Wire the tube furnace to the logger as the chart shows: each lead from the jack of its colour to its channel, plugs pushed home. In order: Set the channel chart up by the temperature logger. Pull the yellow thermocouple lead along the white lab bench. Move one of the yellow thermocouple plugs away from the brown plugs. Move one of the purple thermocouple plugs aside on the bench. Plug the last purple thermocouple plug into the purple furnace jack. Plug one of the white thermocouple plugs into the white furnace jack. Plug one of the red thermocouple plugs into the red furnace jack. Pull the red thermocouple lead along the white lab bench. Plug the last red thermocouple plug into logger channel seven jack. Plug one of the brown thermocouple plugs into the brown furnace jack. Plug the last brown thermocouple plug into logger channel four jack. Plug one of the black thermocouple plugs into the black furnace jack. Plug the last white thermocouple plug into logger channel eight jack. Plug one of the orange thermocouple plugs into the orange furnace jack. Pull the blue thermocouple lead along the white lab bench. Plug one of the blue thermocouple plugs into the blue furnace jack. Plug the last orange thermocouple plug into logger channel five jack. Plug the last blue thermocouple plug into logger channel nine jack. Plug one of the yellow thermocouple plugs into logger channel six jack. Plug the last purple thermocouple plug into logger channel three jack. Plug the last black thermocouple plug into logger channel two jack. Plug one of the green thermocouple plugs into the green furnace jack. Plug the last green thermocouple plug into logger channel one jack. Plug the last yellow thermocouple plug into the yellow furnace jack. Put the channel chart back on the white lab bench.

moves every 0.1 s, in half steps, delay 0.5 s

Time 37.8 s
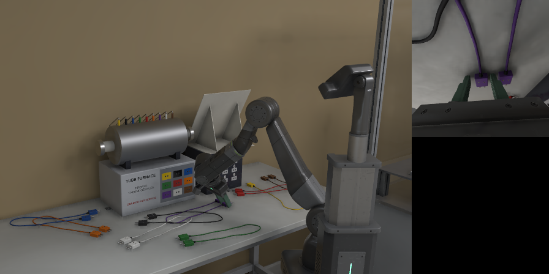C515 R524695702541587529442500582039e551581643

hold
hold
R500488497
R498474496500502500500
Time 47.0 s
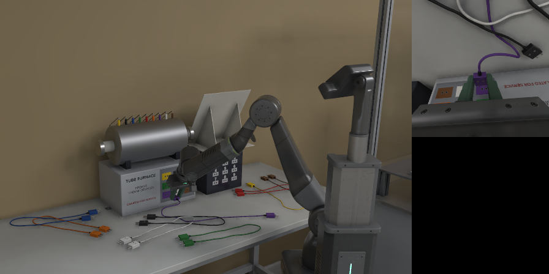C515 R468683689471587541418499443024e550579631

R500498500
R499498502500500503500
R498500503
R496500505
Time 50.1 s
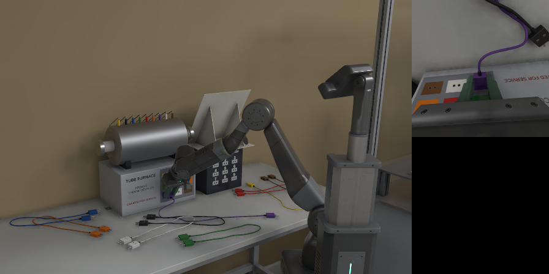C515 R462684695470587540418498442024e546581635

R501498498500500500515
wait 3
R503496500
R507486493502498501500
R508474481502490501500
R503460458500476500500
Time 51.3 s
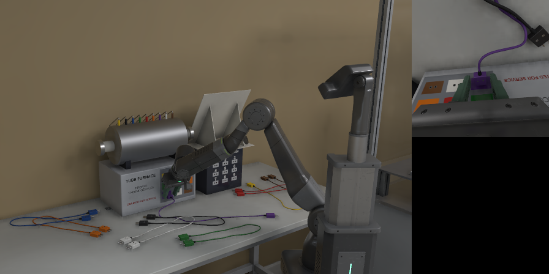C515 R463682694469586540419499441039e549580633

R449502379500426500500
R449508379498426499500
R449508379498426499500
R446508377500424500500
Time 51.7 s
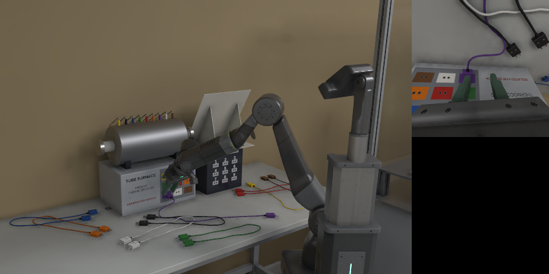C515 R460674679458586528443499418039e555575627

R446510377500426500500
R449512387498430499500
R453512402497434500500
R463518429499444502500
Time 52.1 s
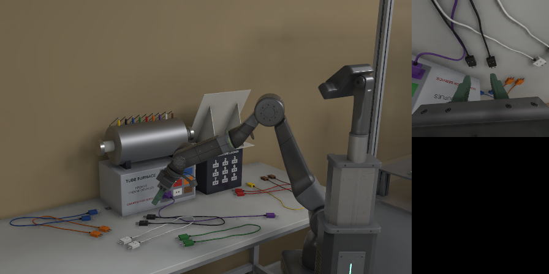C515 R449675653450587504493500400039e552576623

R477522454500458500500
R486518478498472499500
R493512490497484500500
R497506498499492502500
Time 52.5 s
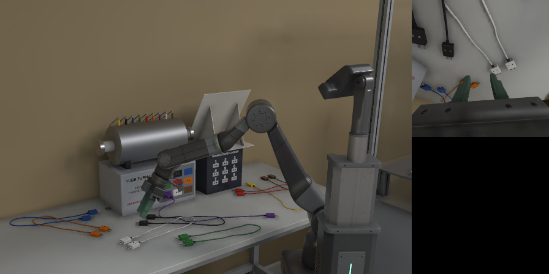C515 R438677628455587479544500410039e542582619

hold
hold
hold
hold
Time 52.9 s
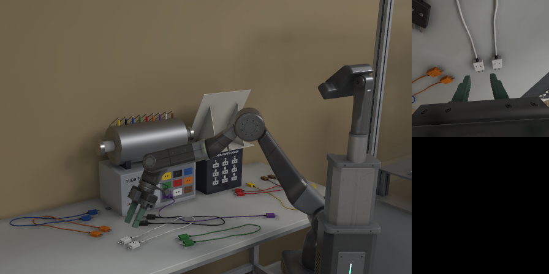C515 R433681619463587467567500426039e535588619

hold
R502498501
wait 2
R500504503
R499510502500498500500
R494520501500496500500
R493526500500494500500
R492534497500494500500
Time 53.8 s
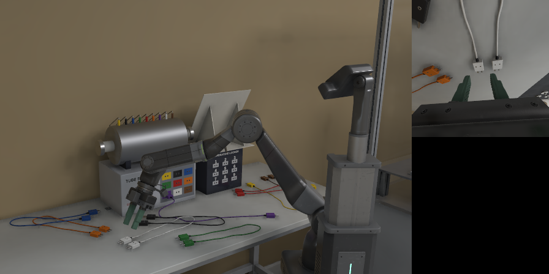C515 R433682619463586466569500427039e535588619

R494538495500494500500
R495534496
R497526498
R500514497
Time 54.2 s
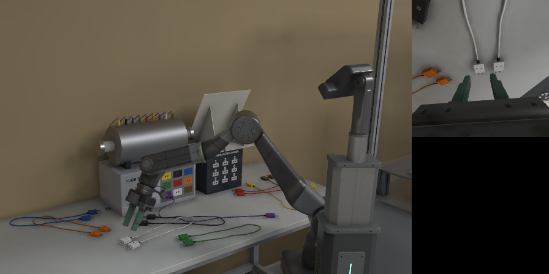C515 R431685620464587465570500429039e532591620

R500510497
R500504500
hold
R502498501500500500461
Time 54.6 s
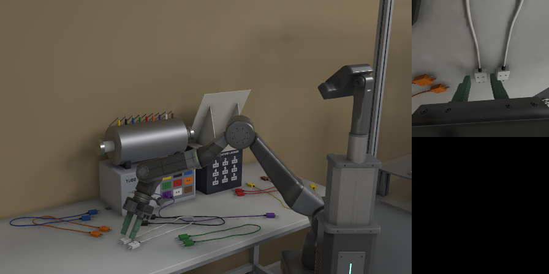C515 R430693619465587464572500431039e528595620

hold
hold
hold
hold
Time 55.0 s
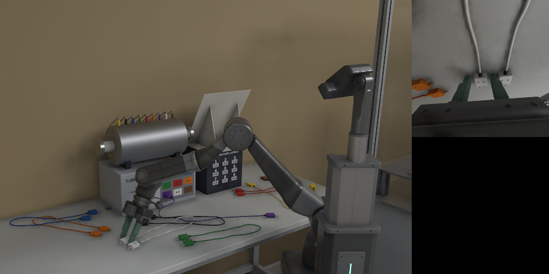C515 R429695618465587464572500431039e528595620

hold
hold
hold
R505486504500502500500
R510470510500506500500
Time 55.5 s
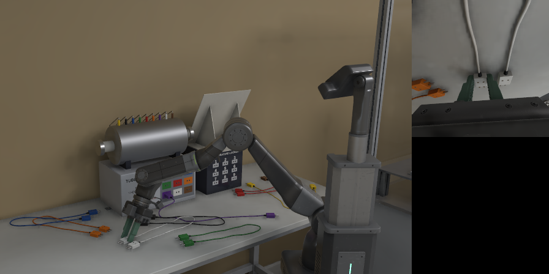C515 R429695618466587464572500431024e528595620

R524446522500514500500
R539432535500526500500
R560432560500544500500
R577446585500560500500
R585464601500570500500
R586478606501574498500
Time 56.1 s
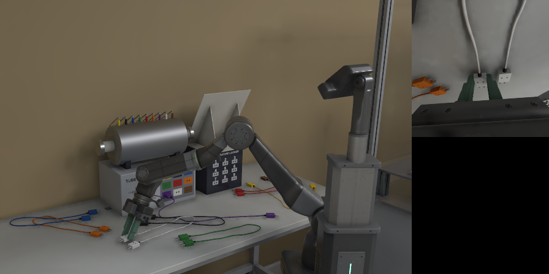C515 R431691620464587465570500429024e532591620

R591488610501576498500
R595490611501576498500
R594490609501576498500
R588490608501578498500
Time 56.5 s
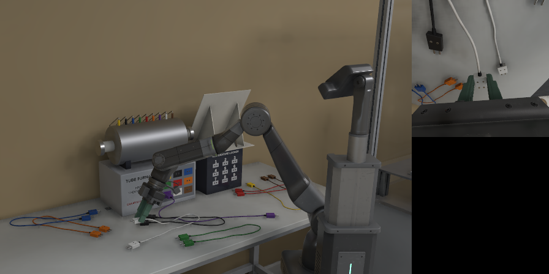C515 R444678634454586479541500409024e549578622

R581496610500578500500
R573502614502576501500
R556518614503570500500
R536534605501560498500
